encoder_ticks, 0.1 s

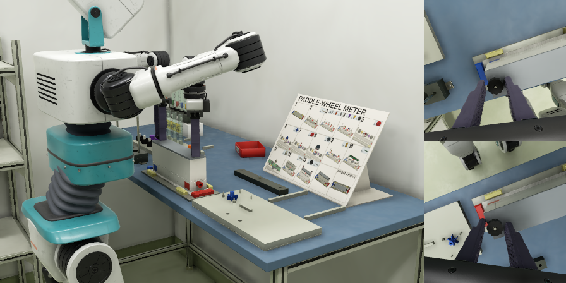R joints 111 28 -104 120 -76 78 -61, 348 -77 139, 1 0 -100, 52 85 0, 37. L joints 92 47 -84 125 95 -95 66, 358 166 139, 0 0 -100, -20 -98 0, 37. Torso joints 384. Base. Camera -457 -1385 550, 54 81 -24, 83 -55 -1
3311,2367,864,3409,1184,2935,1355,37,3095,2583,1089,3466,3130,966,2801,37,384,0,0,2048

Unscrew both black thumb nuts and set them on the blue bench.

3327,2365,846,3404,1200,2919,1650,37,3085,2583,1099,3465,3127,960,2487,37,384,0,0,2048
